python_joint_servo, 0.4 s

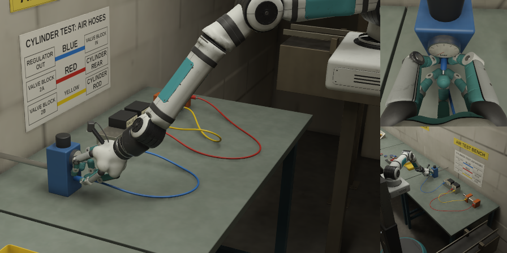R joints -37 84 59 79 -27 93, 748 381 56, 75 0 -66, -53 -59 -61, 24, tips 0 -28 146, 27 -8 146, 3 11 145, 12 -17 93, -11 -1 145. Torso joints 912. Base. Camera -55 1714 826, 33 -87 -37, -93 -37 3
arm.servo_j([-0.646, 1.472, 1.031, 1.380, -0.475, 1.620])
arm.gripper.move(0.024)
arm.move_thumb(0.000, -0.028, 0.146)
arm.move_index(0.027, -0.008, 0.146)
arm.move_middle(0.003, 0.011, 0.145)
arm.move_ring(0.012, -0.017, 0.093)
arm.move_little(-0.011, -0.001, 0.145)
torso.move(0.912)
base.move(0.000, 0.000, 0.000)

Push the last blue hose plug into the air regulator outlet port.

arm.servo_j([-0.636, 1.493, 0.983, 1.401, -0.473, 1.584])
arm.gripper.move(0.022)
arm.move_index(0.027, -0.010, 0.146)
arm.move_middle(-0.006, -0.006, 0.133)
arm.move_little(0.008, 0.003, 0.132)
base.move(0.000, 0.000, 0.001)
